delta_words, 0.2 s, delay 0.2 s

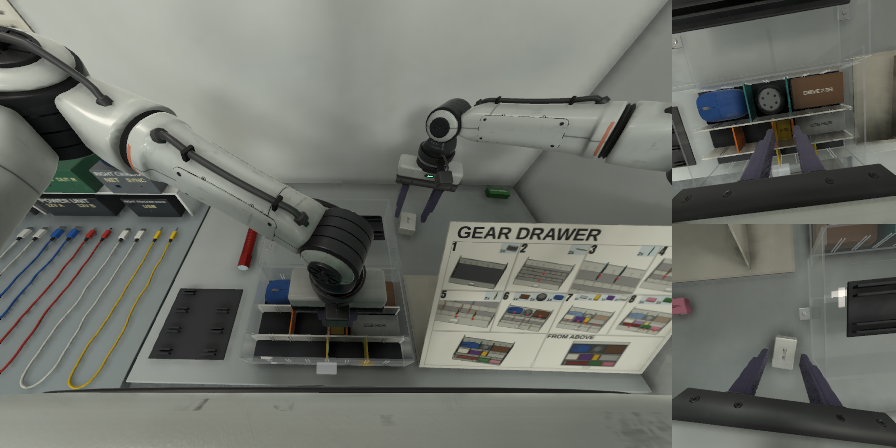R 203 461 395, 0 100 0, -97 0 25, 58. L 3 451 123, 1 100 0, 100 -1 -2, 34. Base. Head 0 52. Camera 515, 0 79 62, 100 0 0

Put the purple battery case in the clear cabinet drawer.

R right 0 L left 4 up 35 away 6 cw 1 open 40 E501500
